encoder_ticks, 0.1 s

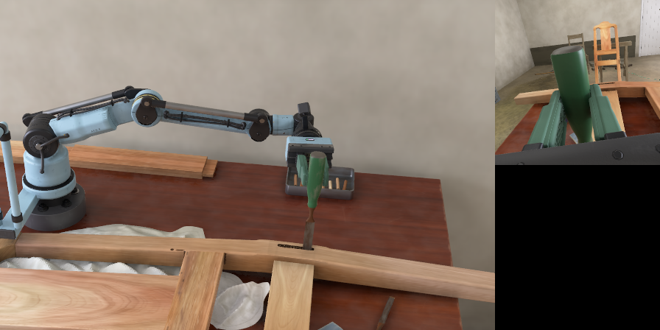R joints -7 72 98 -90 87 -93, 618 -141 1049, 17 -99 0, -98 -17 5, 30. Camera 628 -1559 1947, -9 85 -53, 99 12 2
1970,2871,3166,1026,3038,994,30

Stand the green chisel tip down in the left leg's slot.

1969,2874,3173,1023,3039,994,0
